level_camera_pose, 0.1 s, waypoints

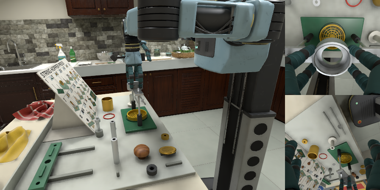R -30 125 973, -8 97 -25, 95 0 -30, 112, tips 18 -66 131, 19 66 131, -19 66 131, -19 -66 131. L -42 190 684, 0 100 0, -22 0 98, 51, tips 19 33 130, 19 -34 131, -19 -35 131, -19 34 131. Base. Camera 377, -1 34 94, 100 4 0
R493531493492597475595500470112t500500500i500500500m500500500r500500500 L489548421500600500478500598051t500500500i500500500m500500500r500500500 B500500500

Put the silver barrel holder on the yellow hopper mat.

R493531493492597476595500470112 L490549421500600500478500598036t500483496i502527492m502527494r502474493 B501500500
